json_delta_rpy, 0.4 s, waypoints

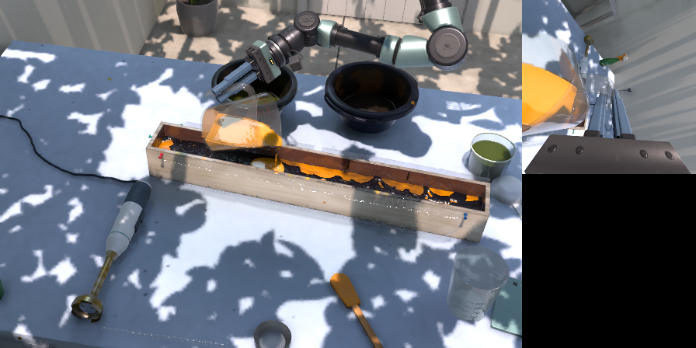R 376 -337 256, 69 -66 -30, -4 -45 89, 10. Camera 1489 -66 1143, -70 -11 -70, -17 98 1

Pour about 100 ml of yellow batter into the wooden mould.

{"arm": {"position": {"x": -0.3, "y": 5.2, "z": 1.2}, "rotation": {"roll": 0.8, "pitch": -0.4, "yaw": -0.1}, "grip": 0.00}}
